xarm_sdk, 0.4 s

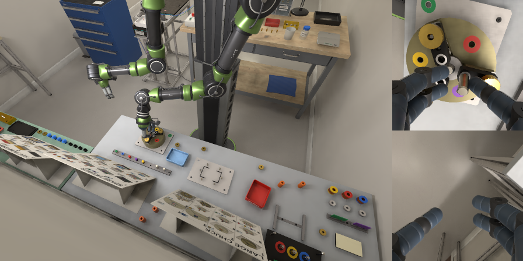R 276 -579 963, -1 0 -100, 64 77 0, 34, tips 0 -26 146, 12 25 147, -12 25 146. L 392 -158 952, -6 -4 -100, 96 26 -7, 22, tips 0 21 145, 12 -18 147, -12 -18 147. Base. Camera 762 405 1808, -48 -32 -81, -50 86 -4
right.set_servo_cartesian([275.7, -579.0, 962.6, -179.9, -0.4, 140.3])
right.set_gripper_position(228)
right.move_thumb(0.0, -26.0, 145.6)
right.move_index(11.5, 24.9, 146.5)
right.move_middle(-11.5, 24.7, 146.2)
left.set_servo_cartesian([392.2, -157.9, 951.6, -175.9, 1.4, 105.1])
left.set_gripper_position(148)
left.move_thumb(0.0, 21.0, 145.5)
left.move_index(11.5, -18.1, 146.6)
left.move_middle(-11.5, -18.0, 146.7)
base.move(0.0, 0.0, 0.0)

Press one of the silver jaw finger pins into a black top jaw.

right.set_servo_cartesian([275.9, -578.8, 962.5, -179.9, -0.4, 140.3])
right.set_gripper_position(231)
right.move_thumb(0.0, -26.6, 145.5)
right.move_index(11.5, 24.6, 146.5)
right.move_middle(-11.5, 24.1, 146.1)
left.set_servo_cartesian([394.1, -156.0, 969.6, -176.0, 1.3, 105.2])
left.set_gripper_position(175)
left.move_thumb(0.0, 24.1, 146.0)
left.move_index(11.5, -17.8, 146.4)
left.move_middle(-11.5, -19.1, 146.4)
base.move(0.1, 0.1, 0.0)
